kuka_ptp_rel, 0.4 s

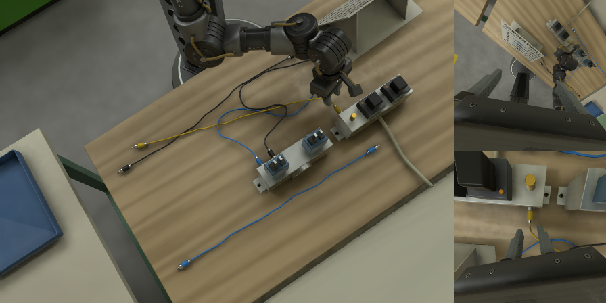R joints 11 8 -24 99 38 -97 -3, 499 -228 69, 21 -4 -98, -19 -98 0, 28. L joints 147 -3 -122 93 -49 55 -169, 457 1 571, 0 0 -100, 0 -100 0, 110. Torso joints 941. Base. Camera 535 -691 1111, -19 18 -96, 87 48 -8

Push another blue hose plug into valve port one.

R: PTP_REL {A1 -3.02, A2 -2.85, A3 5.33, A4 2.89, A5 -5.64, A6 -0.72, A7 -13.24}
